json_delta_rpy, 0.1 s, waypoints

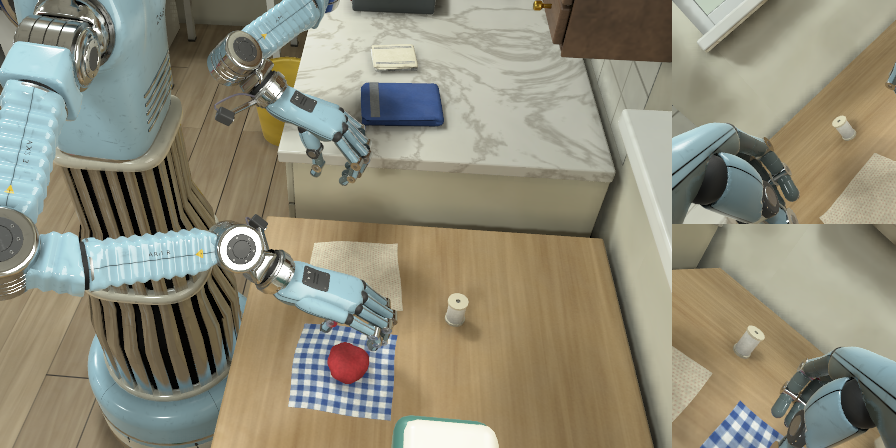R 477 -364 69, 0 0 -100, 100 0 0, 55, tips 16 53 128, 25 125 128, 6 125 127, -11 125 122, -28 127 106. L 423 -122 175, 0 0 -100, -99 17 0, 34, tips 16 -64 127, 25 -114 127, 6 -114 127, -11 -115 122, -28 -118 106. Camera 523 -1008 939, -7 70 -71, 100 10 0

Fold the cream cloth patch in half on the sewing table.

{"right": {"position": {"x": 2.1, "y": 13.1, "z": 0.4}, "rotation": {"roll": 0.1, "pitch": 0.0, "yaw": 3.2}, "grip": 0.39, "thumb": {"thumb_x": 0.0, "thumb_y": 7.8, "thumb_z": -0.4}, "index": {"index_x": 0.0, "index_y": -8.4, "index_z": 0.0}, "middle": {"middle_x": 0.0, "middle_y": -8.4, "middle_z": 0.0}, "ring": {"ring_x": 0.0, "ring_y": -8.4, "ring_z": 0.0}, "little": {"little_x": 0.0, "little_y": -8.0, "little_z": 0.0}}, "left": {"position": {"x": 13.3, "y": -5.4, "z": -13.2}, "rotation": {"roll": -0.2, "pitch": -0.1, "yaw": 0.6}, "grip": 0.32, "thumb": {"thumb_x": -0.1, "thumb_y": 0.0, "thumb_z": -0.8}, "index": {"index_x": 0.0, "index_y": -0.1, "index_z": 0.1}, "middle": {"middle_x": 0.0, "middle_y": -0.1, "middle_z": 0.1}, "ring": {"ring_x": 0.0, "ring_y": 0.2, "ring_z": 0.0}, "little": {"little_x": 0.1, "little_y": 0.2, "little_z": 0.0}}}
